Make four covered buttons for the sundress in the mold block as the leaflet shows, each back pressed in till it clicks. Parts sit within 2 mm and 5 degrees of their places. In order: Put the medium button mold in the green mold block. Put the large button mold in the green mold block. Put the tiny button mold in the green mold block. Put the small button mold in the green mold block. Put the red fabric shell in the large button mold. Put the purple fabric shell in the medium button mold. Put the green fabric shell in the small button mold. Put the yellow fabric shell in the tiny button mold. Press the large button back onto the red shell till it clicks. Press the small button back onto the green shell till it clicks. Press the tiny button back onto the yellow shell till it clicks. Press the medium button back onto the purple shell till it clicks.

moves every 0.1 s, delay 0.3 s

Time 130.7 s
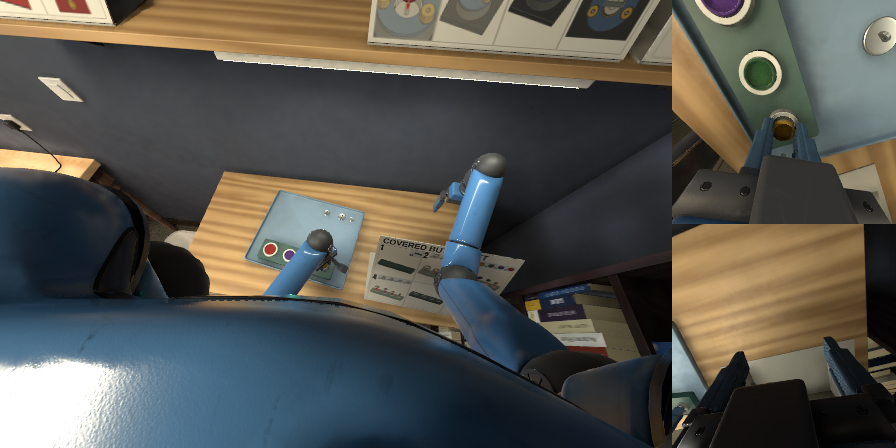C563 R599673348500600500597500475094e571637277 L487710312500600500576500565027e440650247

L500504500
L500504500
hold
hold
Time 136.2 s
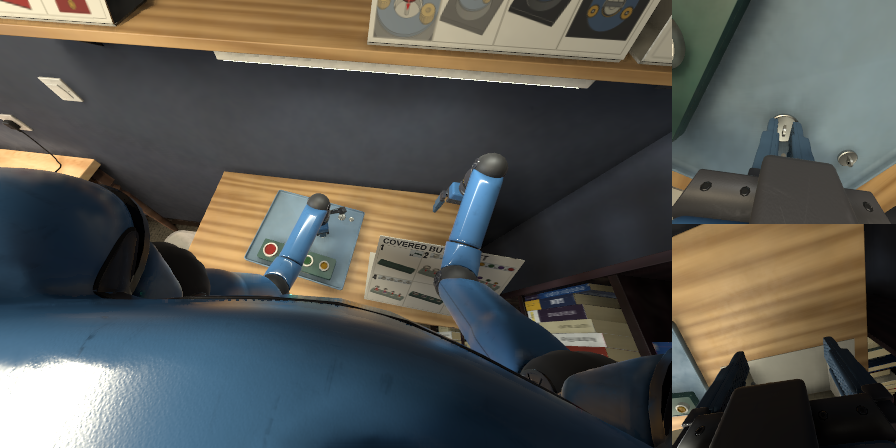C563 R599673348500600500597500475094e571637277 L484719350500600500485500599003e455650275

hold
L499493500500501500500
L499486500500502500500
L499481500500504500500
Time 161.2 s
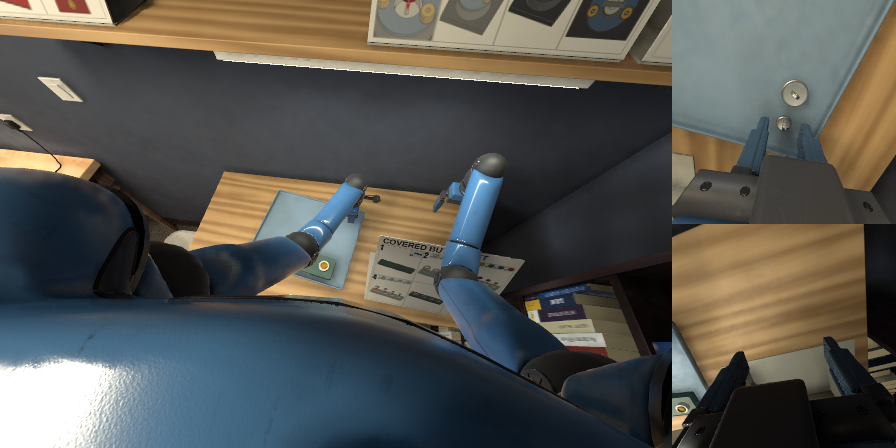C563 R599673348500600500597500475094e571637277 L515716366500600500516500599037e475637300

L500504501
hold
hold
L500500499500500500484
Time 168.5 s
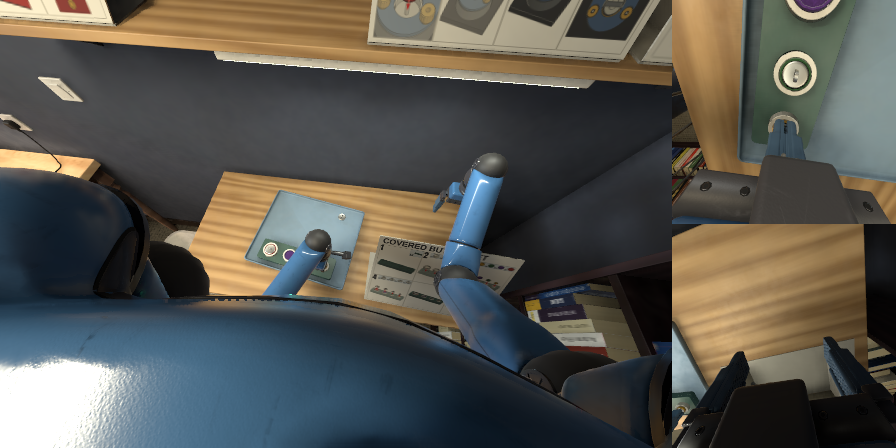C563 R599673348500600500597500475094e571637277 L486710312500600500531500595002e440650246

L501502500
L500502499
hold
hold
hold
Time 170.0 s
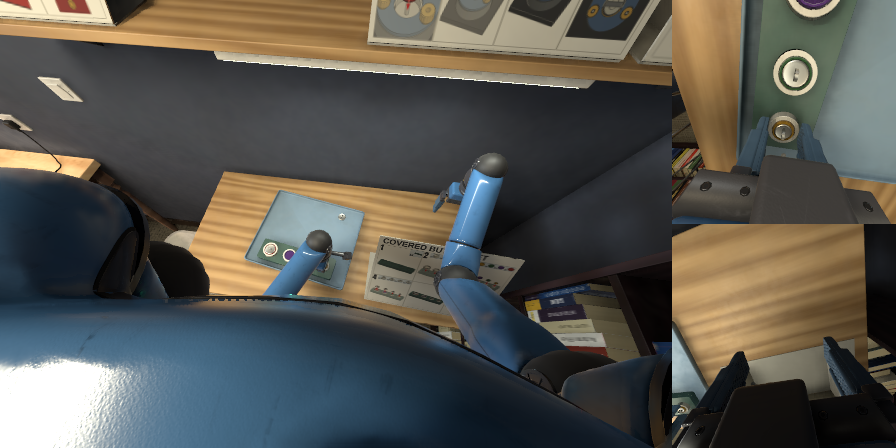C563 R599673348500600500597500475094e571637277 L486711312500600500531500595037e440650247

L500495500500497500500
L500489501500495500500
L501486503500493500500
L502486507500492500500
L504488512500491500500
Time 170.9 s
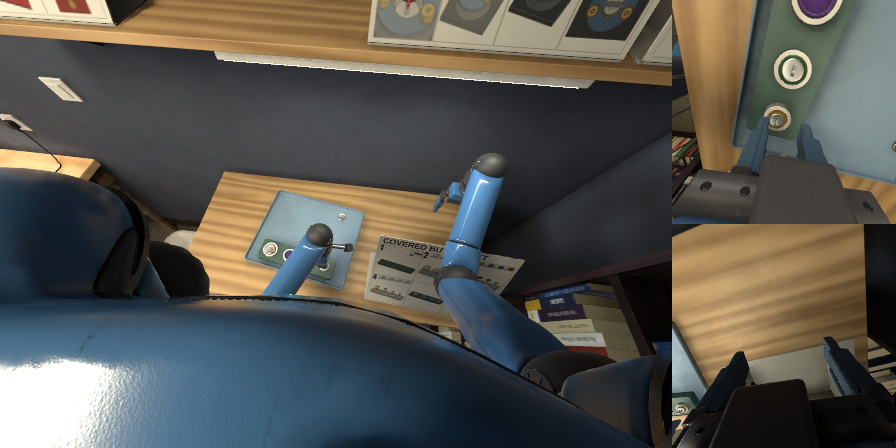C563 R599673348500600500597500475094e571637277 L488704316500600500515500599037e443651251

L509497524500487500500
L509498525500487500500
L509500526500487500500
L509501526501486500500
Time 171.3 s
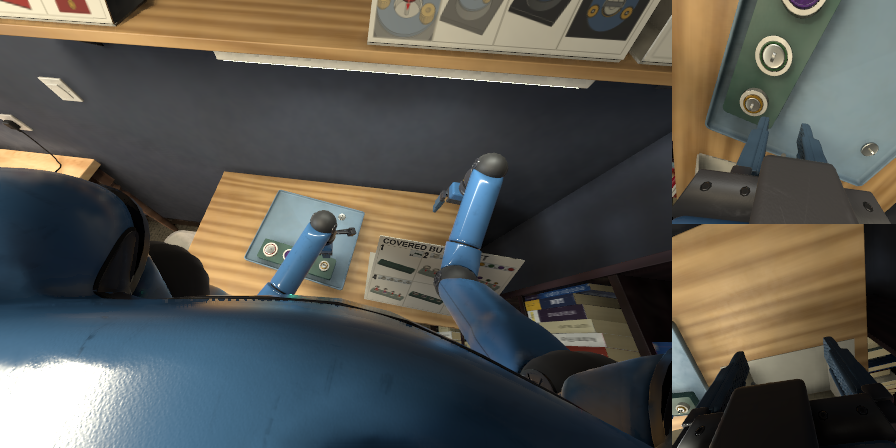C563 R599673348500600500597500475094e571637277 L491702326500600500497500600037e449651260

L509502527501486500500
L509502527500486500500
L509502527500486500500
L509502526501486500500
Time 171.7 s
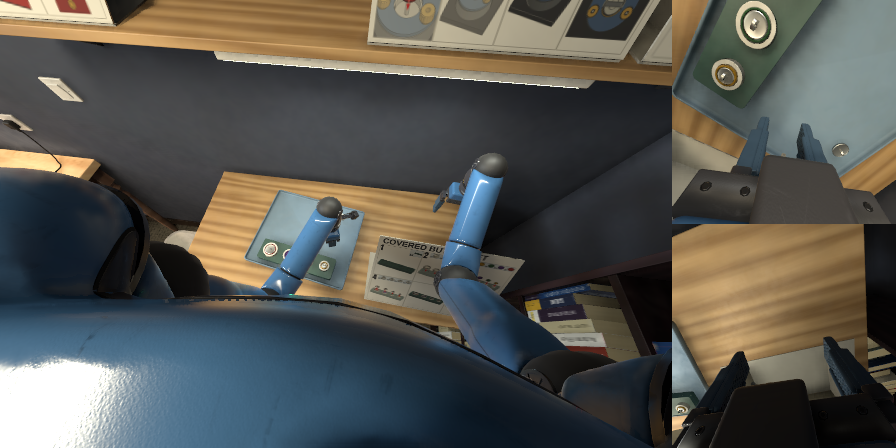C563 R599673348500600500597500475094e571637277 L495702338500600500477500597037e455650270

L508503525501486500500
L507505524500487499500
L507506524500488499500
L507507523501488500500
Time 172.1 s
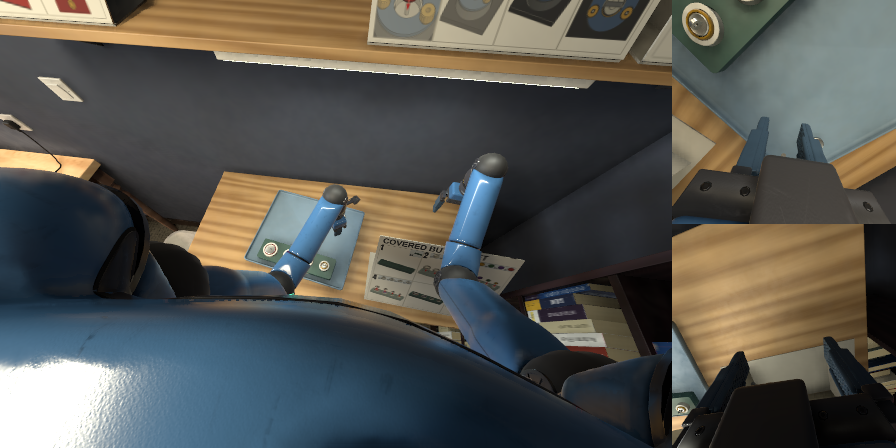C563 R599673348500600500597500475094e571637277 L499704349499600500456500590037e461648281

L507507522501488500500
L507507520500489500500
L506506518500490500500
L505507515501491500500
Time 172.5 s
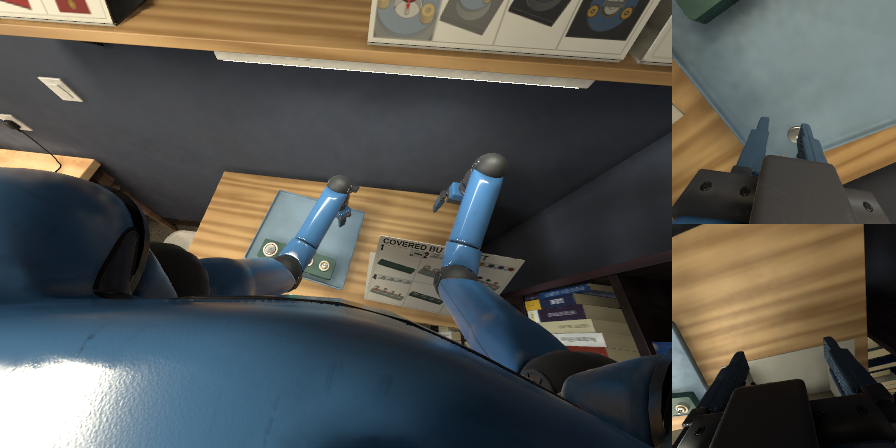C563 R599673348500600500597500475094e571637277 L502707360500600500440500580037e465644290

L504509513501492500500
L503510509500493500500
L502509505500494500500
L501505502
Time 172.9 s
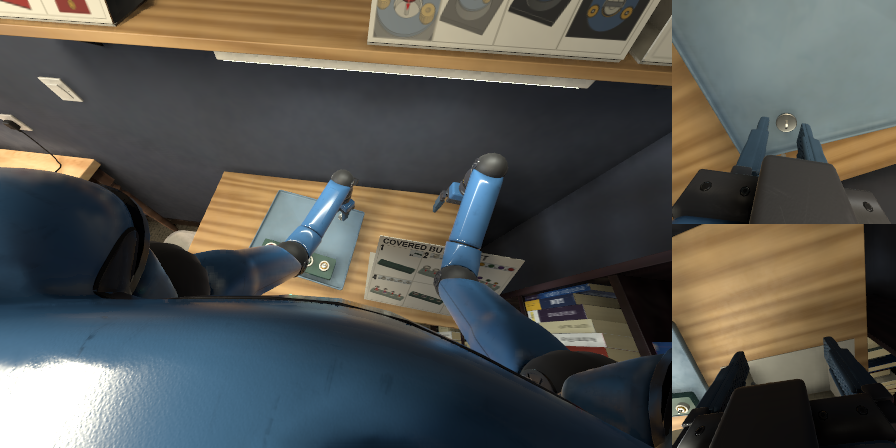C563 R599673348500600500597500475094e571637277 L505710367500600500428500570037e469640298

hold
hold
L500502499500499500479
L500504500
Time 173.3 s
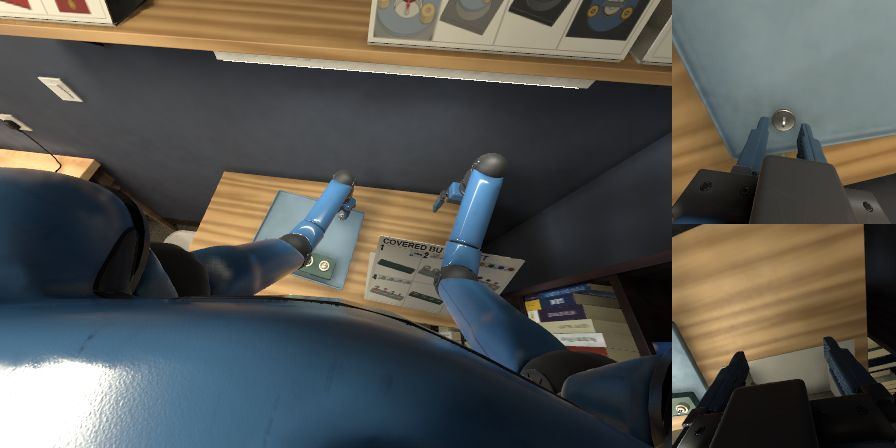C563 R599673348500600500597500475094e571637277 L506714370500600500424500565037e470639300

L500505500
L499506500
L500507500
L500507500500499499500
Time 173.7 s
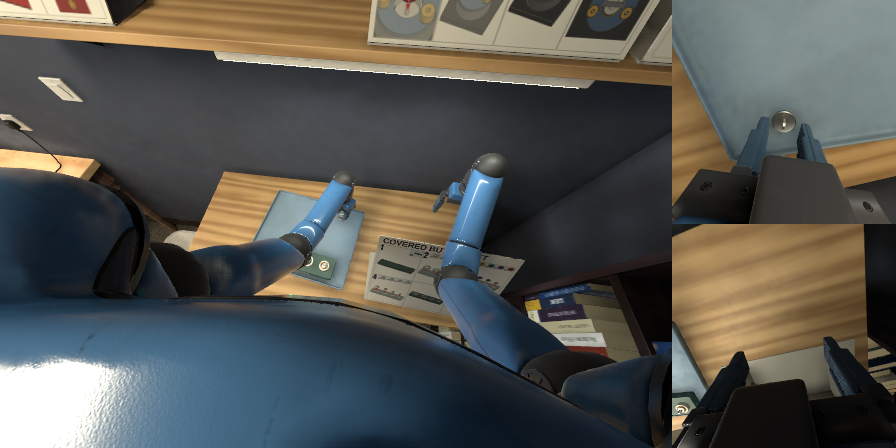C563 R599673348500600500597500475094e571637277 L506716370500600500423500564037e470639300

L500505500
L499504499
hold
hold
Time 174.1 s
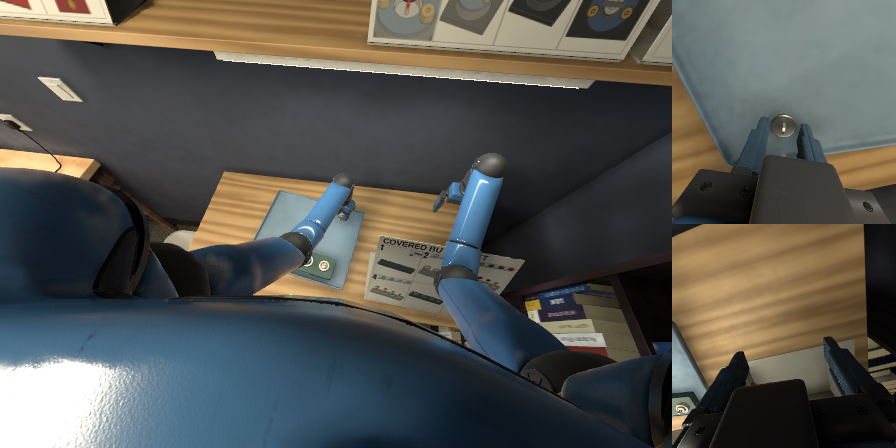C563 R599673348500600500597500475094e571637277 L505718370500600500423500563029e470639301

L501500500501500500484
hold
hold
hold
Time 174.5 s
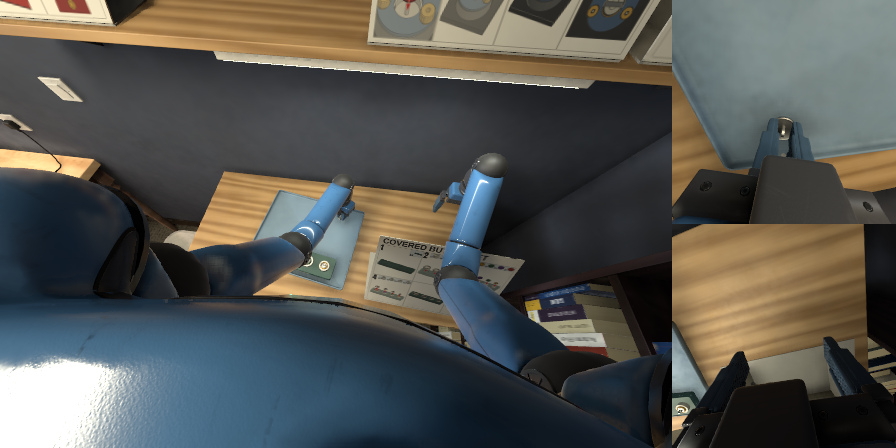C563 R599673348500600500597500475094e571637277 L505719370500600500423500563002e470639301

hold
hold
L500494500500502500500
L500487501500505500500
L499483500500507501500
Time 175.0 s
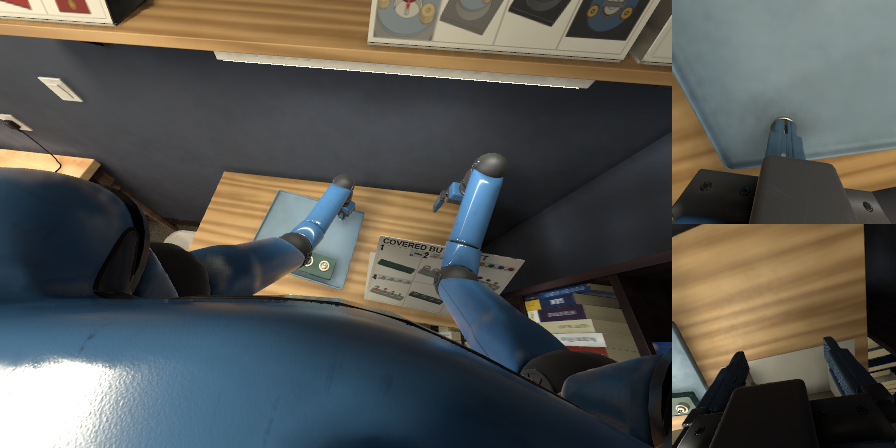C563 R599673348500600500597500475094e571637277 L506719369500600501423500564002e470639300

L498481498499508501500
L496479496499509500500
L493478493500510500500
L488481489500511500500
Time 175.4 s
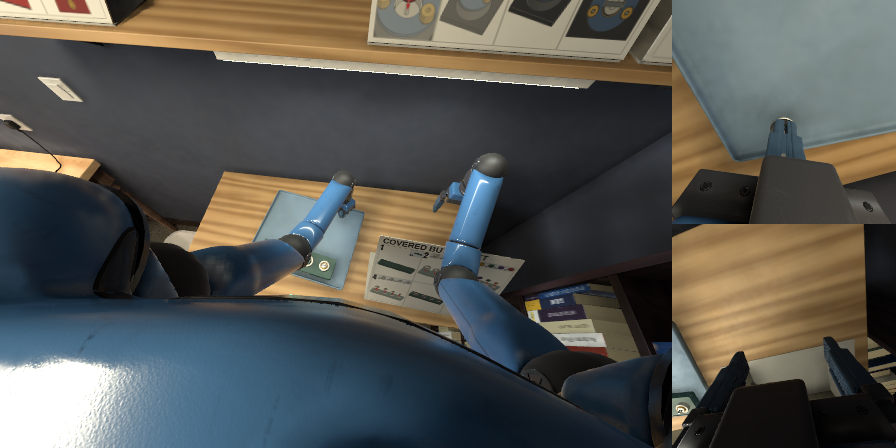C563 R599673348500600500597500475094e571637277 L505712369500600500429499571002e469640299

L483486485500511500500
L479490482499512500500
L477493479499513500500
L476495478500513500500
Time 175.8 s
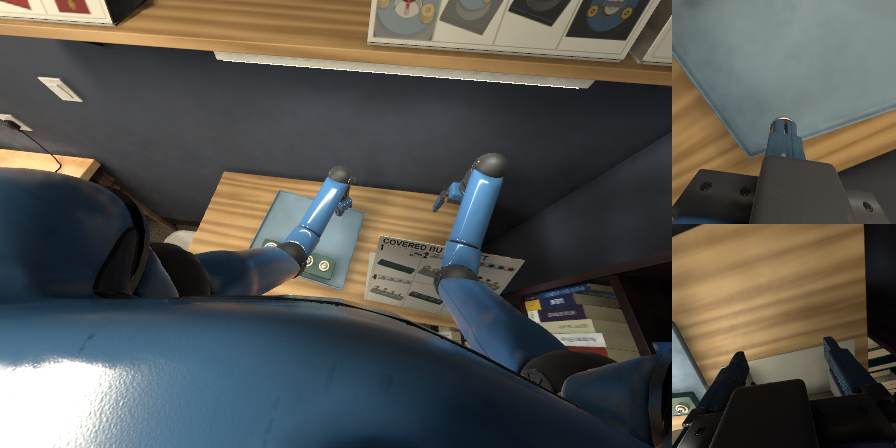C563 R599673348500600500597500475094e571637277 L500704365500600501442499581002e465644292

L475497478500514501500
L474499477500514501500
L474500476499514500500
L474500476499514500500
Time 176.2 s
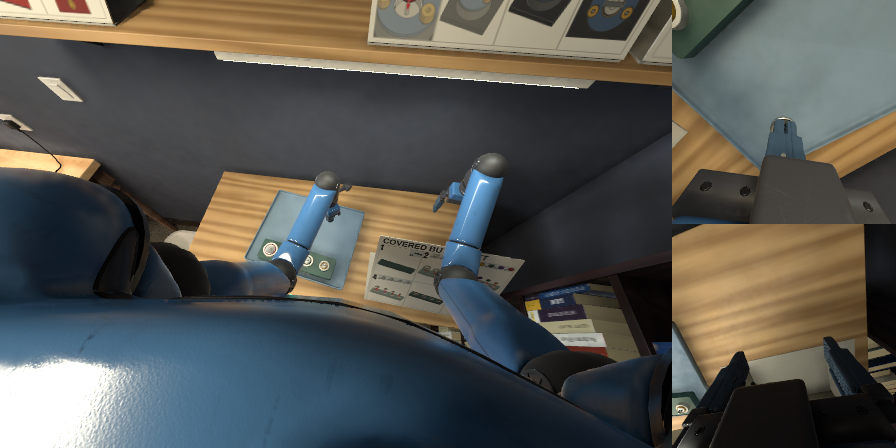C563 R599673348500600500597500475094e571637277 L490701356500600501460499591002e458648282

L475501476500514501500
L474502476500514501500
L473502477500514500500
L475502478500514500500
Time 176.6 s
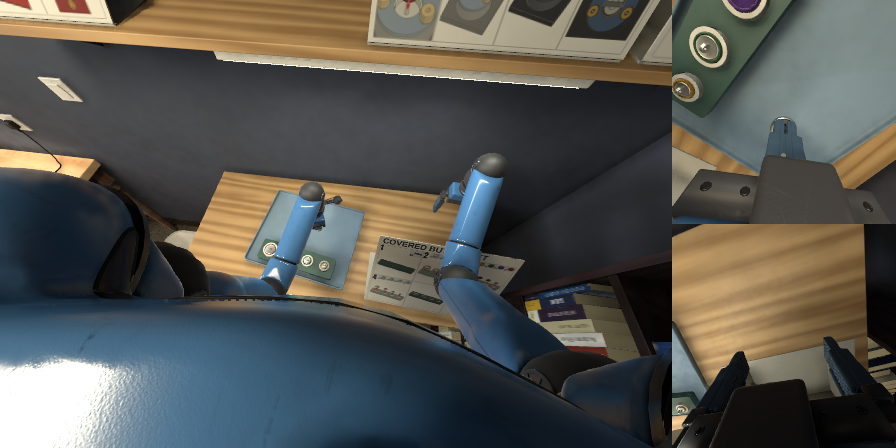C563 R599673348500600500597500475094e571637277 L478701345500600500480500598002e452651270

L476502479500513501500
L477503480500512501500
L478504481500512500500
L480504482500511500500
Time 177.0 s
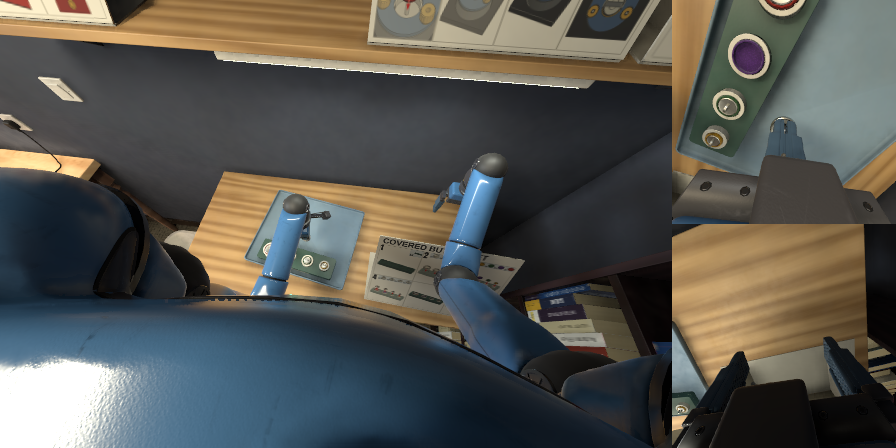C563 R599673348500600500597500475094e571637277 L467702336500600501502499600002e449651258

L482505484500510501500
L484506486500509501500
L486506488499508500500
L489507491500507500500
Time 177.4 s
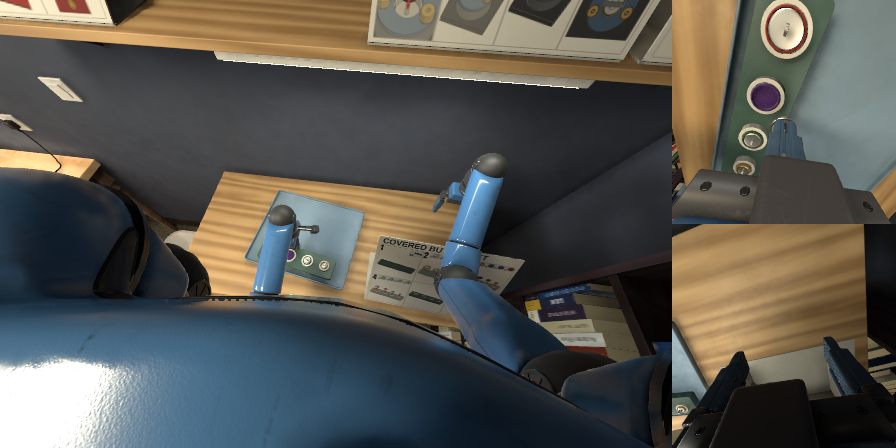C563 R599673348500600500597500475094e571637277 L458704328500600501519499598002e448651248

L493508493500506500500
L496506496
L498504499
L499503500
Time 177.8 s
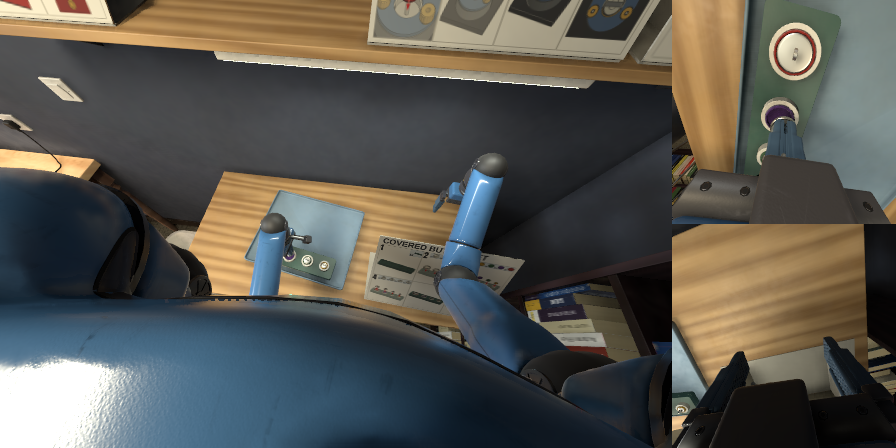C563 R599673348500600500597500475094e571637277 L453707323500600500530500596002e448650243

L500502500
hold
hold
L500500499
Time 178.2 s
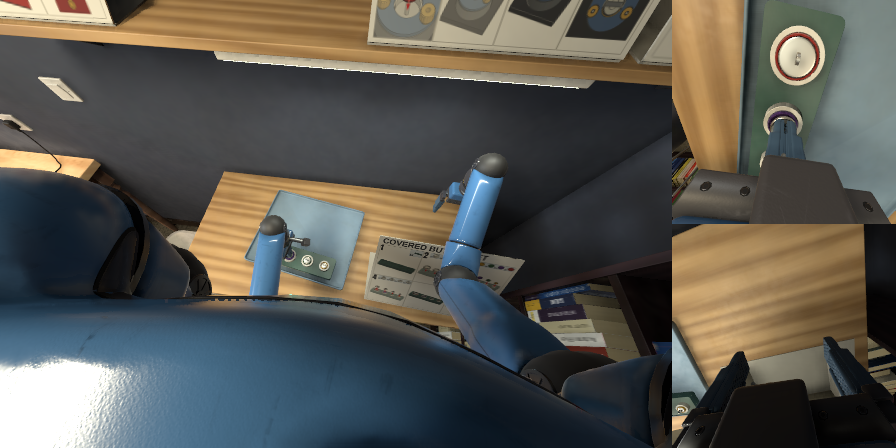C563 R599673348500600500597500475094e571637277 L452709323500600500530500595002e448650243

hold
L500501499
hold
L500501500
L500502500
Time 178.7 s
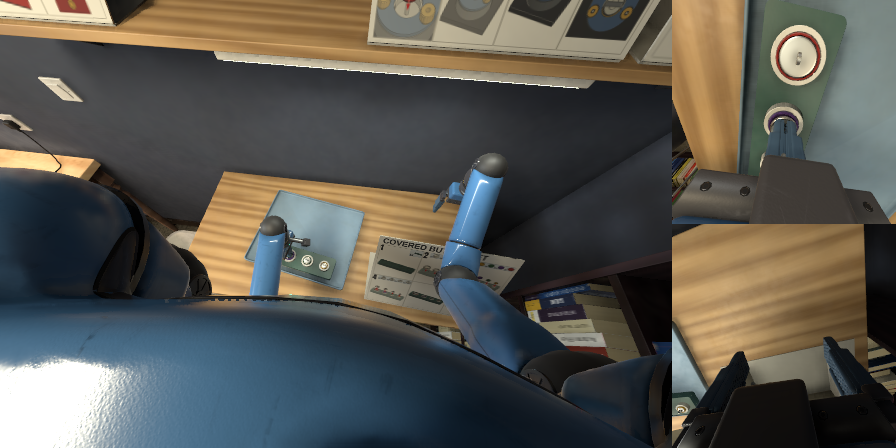C563 R599673348500600500597500475094e571637277 L452709323500600500530500595002e448650243

hold
L501501500
L501501500
L500501500
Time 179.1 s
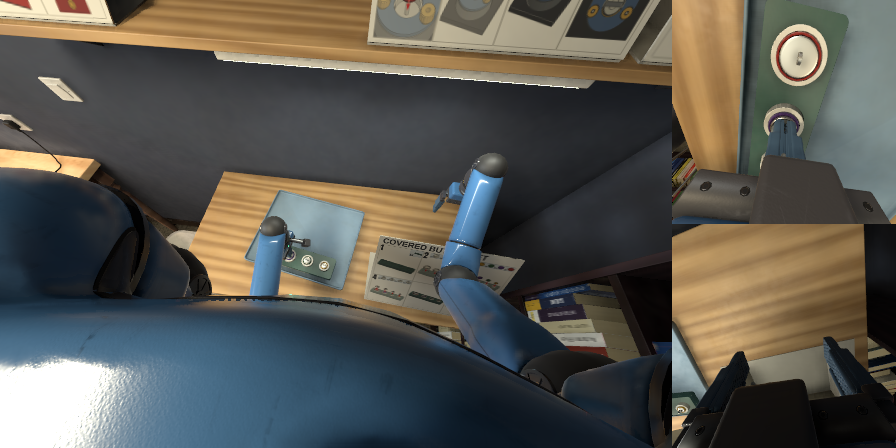C563 R599673348500600500597500475094e571637277 L452710323500600500530500595002e448650243

L500501500
hold
hold
L500500500
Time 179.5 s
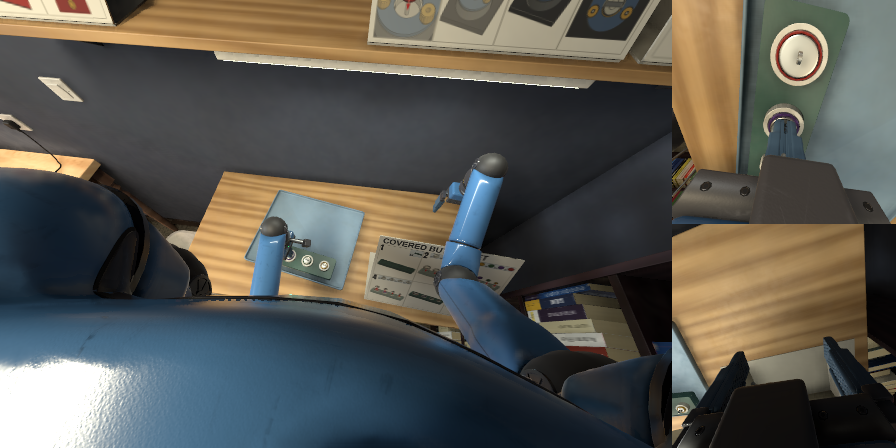C563 R599673348500600500597500475094e571637277 L452710323500600500530500595002e448650243

L500501500
L500503500
L500504500
L500505500
L500506499
L500507499
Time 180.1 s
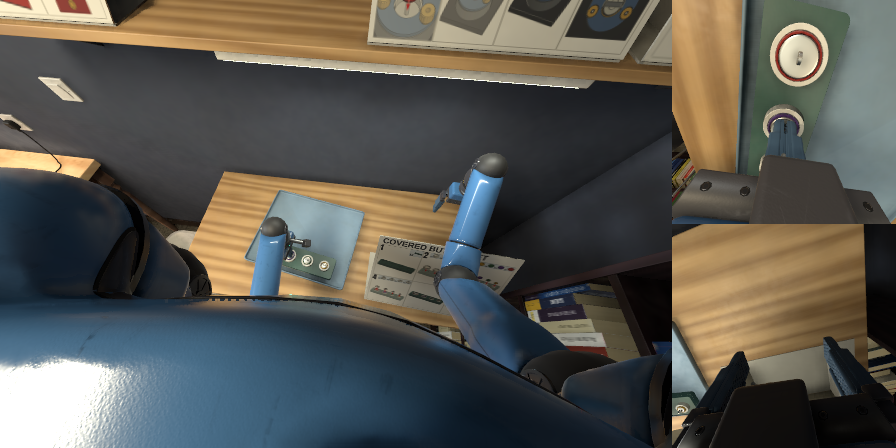C563 R599673348500600500597500475094e571637277 L452711323500600500530500595002e448650243

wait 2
L500505499
L500503499
L500501499
L500499499
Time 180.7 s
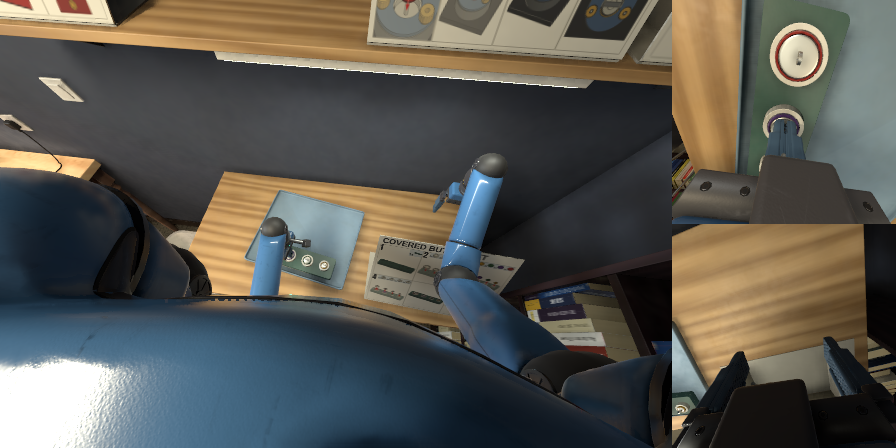C563 R599673348500600500597500475094e571638278 L452711324500600501530499595002e448650244

L500498499
L500498500
L500498500
hold
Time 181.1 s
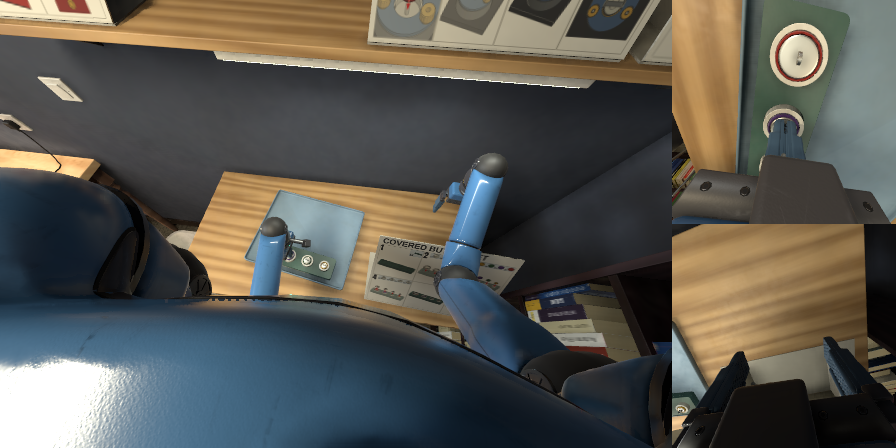C563 R599673348500600500597500475094e571637277 L452711323500600500530500595002e448650243

hold
hold
L499501500
hold
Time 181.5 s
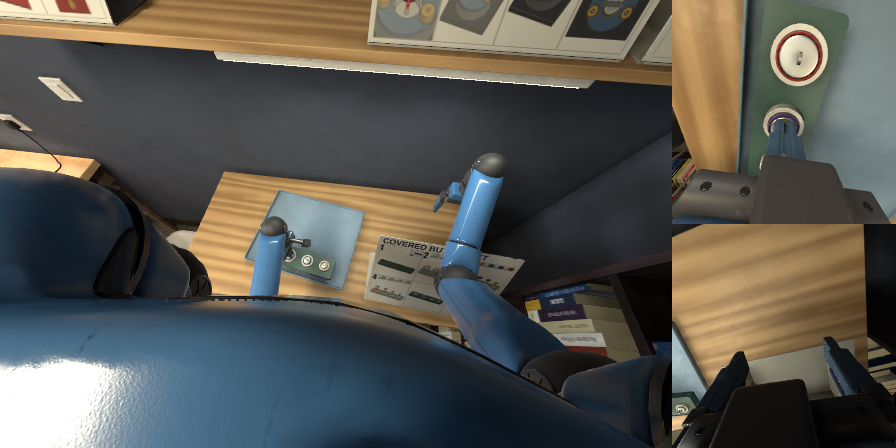C563 R599673348500600500597500475094e571637277 L452710323500600500530500595002e448650243

L499502500
hold
L500501500
hold
hold
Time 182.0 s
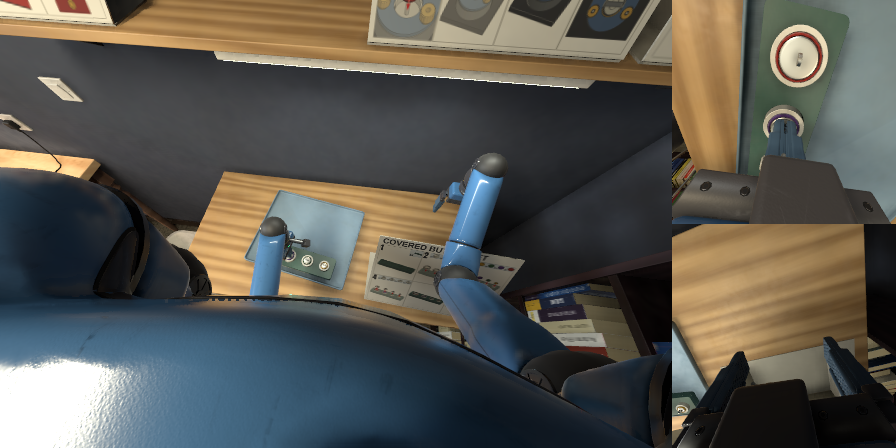C563 R599673348500600500597500475094e571637277 L452711323500600500530500595002e448650243

hold
L500500500500500500535
hold
hold
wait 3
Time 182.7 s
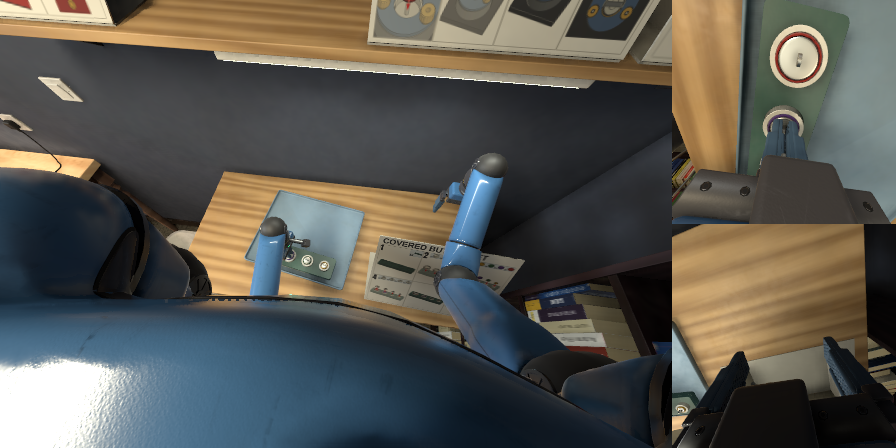C563 R599673348500600500597500475094e571637277 L452711323500600500530500595020e448650243

hold
hold
L500499500500503500500
L500498500500505500500
L500497500500506500500
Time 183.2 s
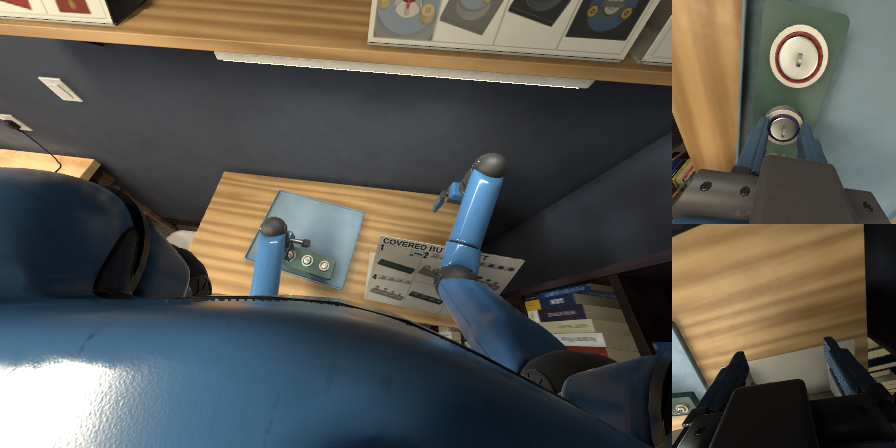C563 R599673348500600500597500475094e571637277 L452711323500600500530500595037e448650243

L500496500500507500500
L500496500500508500500
L500495499500509500500
L500495499500510500500
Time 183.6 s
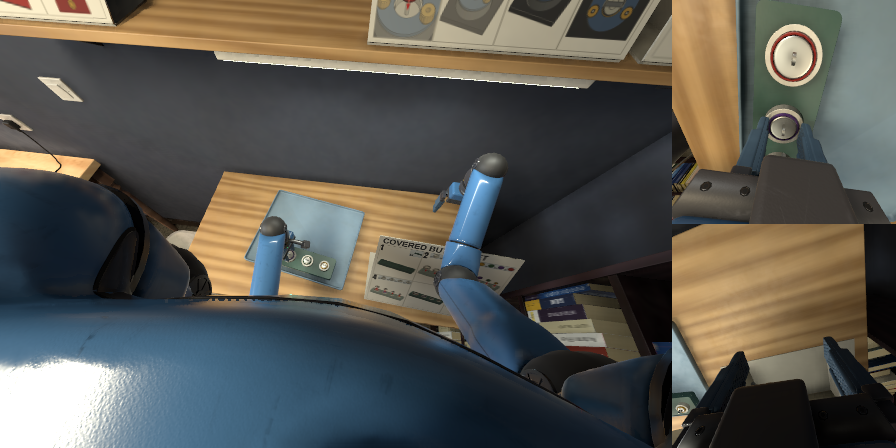C563 R599673348500600500597500475094e571637277 L452710323500600500539500592037e448650243

L501495499500510500500
L501495500500511500500
L501494500500512500500
L500494500500512500500
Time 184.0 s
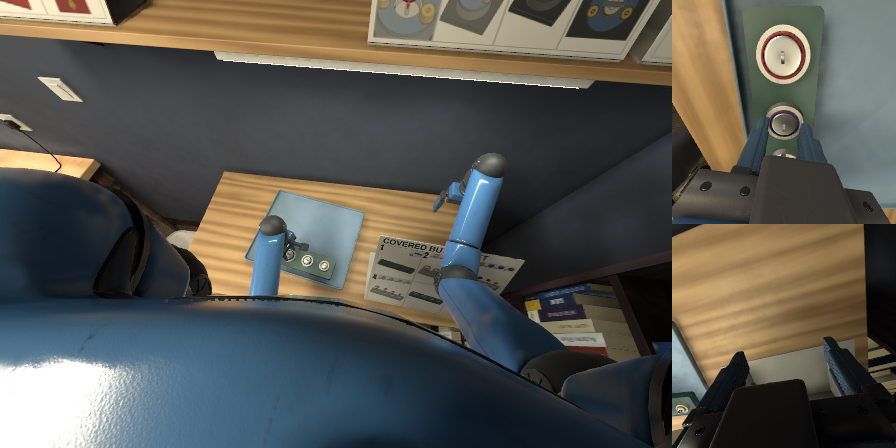C563 R599673348500600500597500475094e571637277 L452708323500600500552500586037e448650243

L500494499500512500500
L500494499500512500500
L501494499500513500540
L501494499500514500540
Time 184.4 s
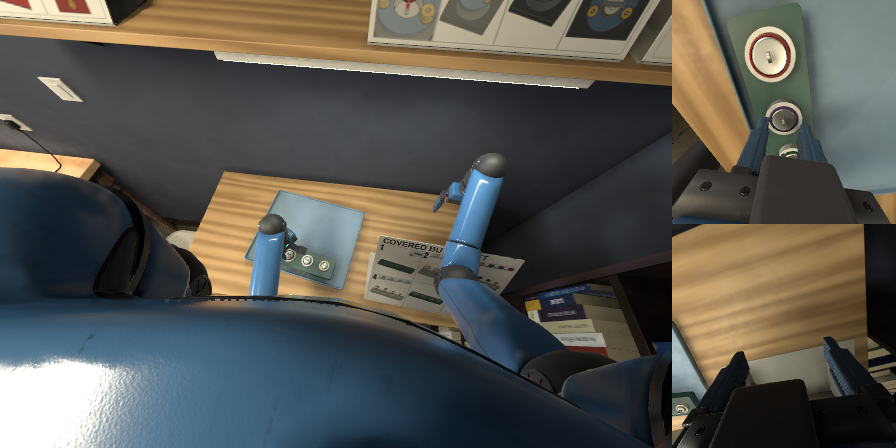C563 R599673348500600500597500475094e571637277 L452705323500600500568500573037e448650243

L500493499500514501540
L500493499500514501540
L501493499500514500540
L501494498500514500530
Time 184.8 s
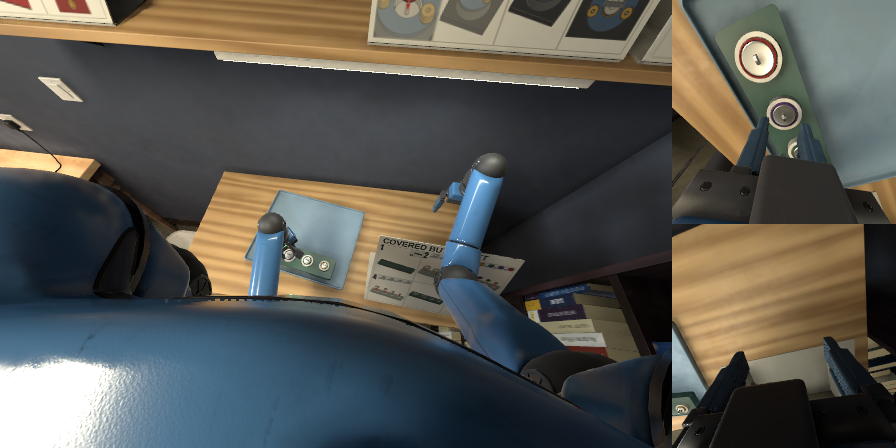C563 R599673348500600500597500475094e571637277 L453702322499600500582500557057e448650242

L500494498500513500500
L500494499500513500500
L501494499500514500500
L501494498500514500500
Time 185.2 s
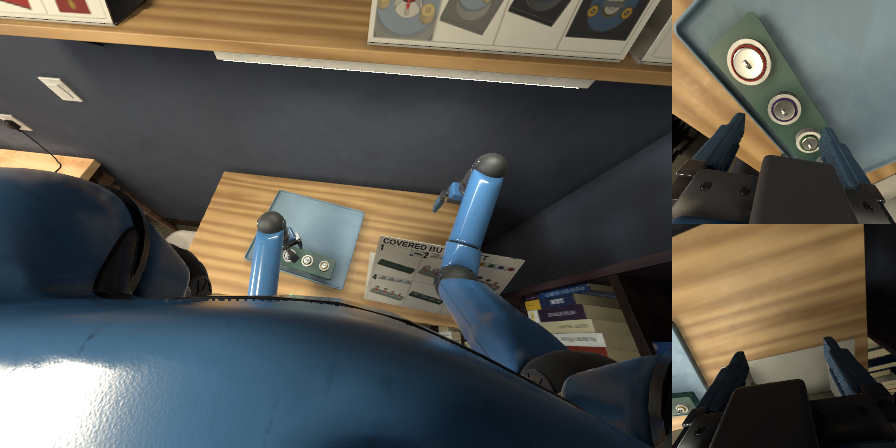C563 R599673348500600500597500475094e571637277 L453700322500600501591500540094e448650242

L501494497500513500500
L501494498500513500500
L501494498500513500500
L502494498500512500500
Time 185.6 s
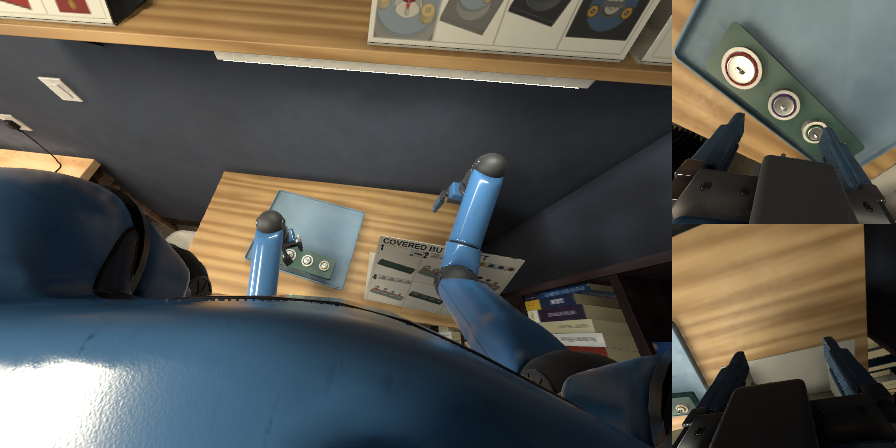C563 R599673348500600500597500475094e571637277 L453697321500600501598500520094e448649241

L502495497499511500500
L501496497499511500500
L501496498500510500500
L501496498500509500500
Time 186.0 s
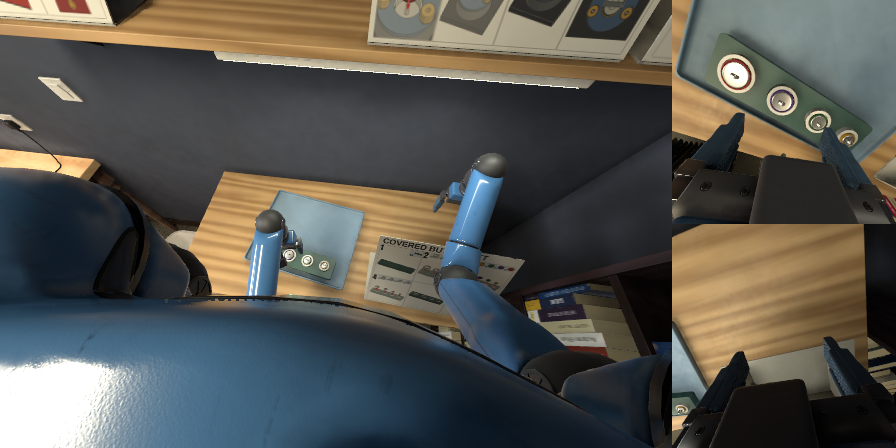C563 R599673348500600500597500475094e571637277 L454694320500600500600500502094e448649241

L501496498500509500500
L501496498500509500500
L502497498500508500500
L501498498500506500500
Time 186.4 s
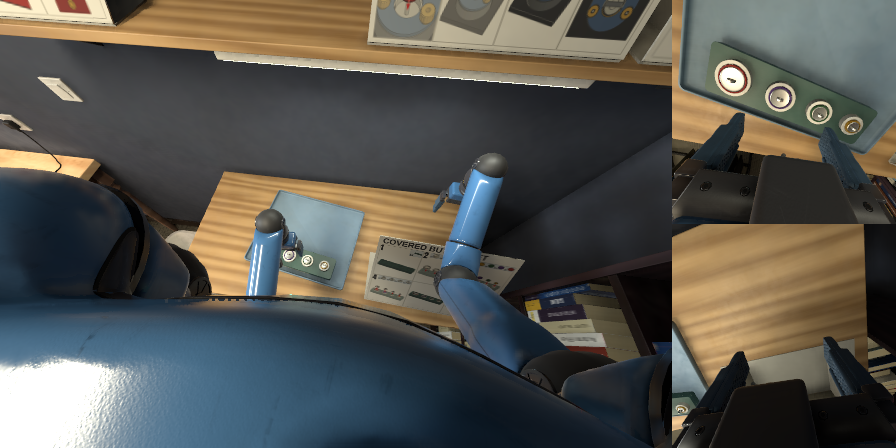C563 R599673348500600500597500475094e571637277 L454693319500600500599500486094e447649241

L501498498500505500500
hold
hold
hold
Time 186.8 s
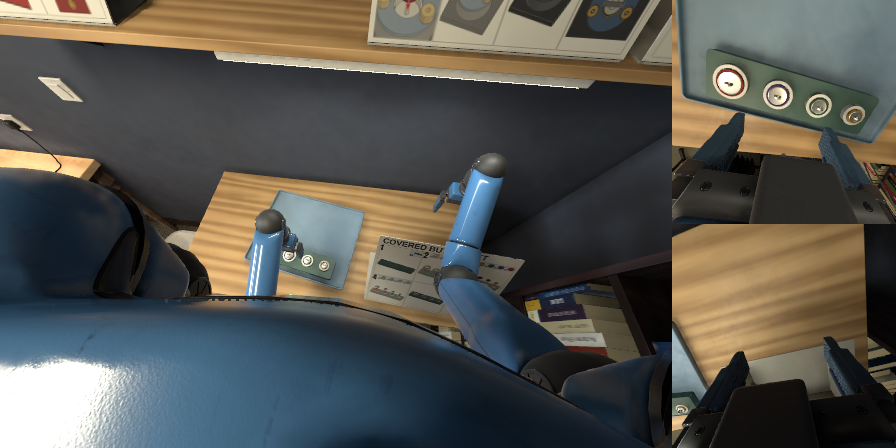C563 R599673348500600500597500475094e571637277 L455692318500600500597500476094e447649240

hold
hold
hold
hold
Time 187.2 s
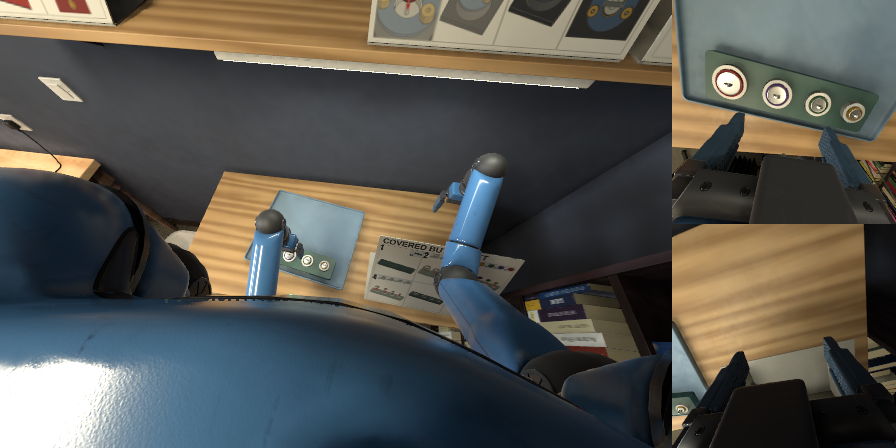C563 R599673348500600500597500475094e571637277 L455692318500600500597500476094e447649240

hold
hold
hold
hold
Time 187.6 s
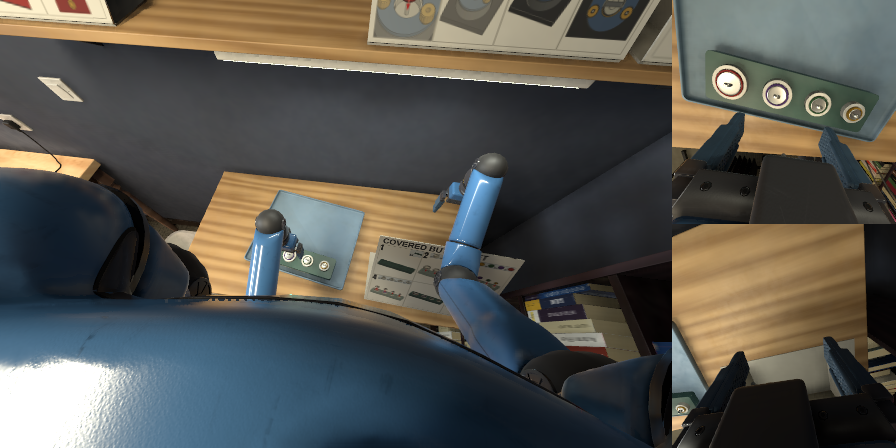C563 R599673348500600500597500475094e571637277 L455692318500600500597500476094e447649240

done
